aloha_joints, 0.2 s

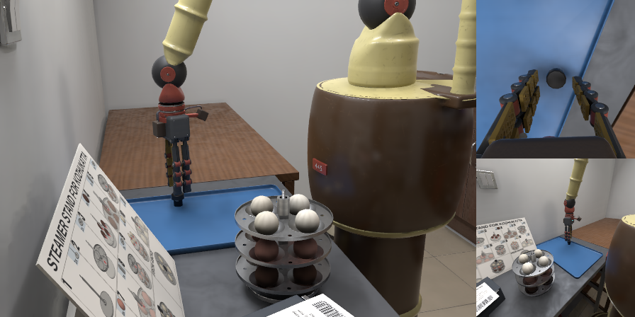R joints 19 21 56 80 1 24 -29, 518 -169 68, 0 0 -100, 15 -99 0, 50. Torso joints 358. Camera 799 912 490, -37 -88 -31, -92 39 -2
[0.337, 0.363, 0.974, 1.389, 0.009, 0.411, -0.500, 0.38, 0.358]

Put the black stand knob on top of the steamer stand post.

[0.338, 0.382, 0.976, 1.378, 0.010, 0.402, -0.431, 0.38, 0.358]
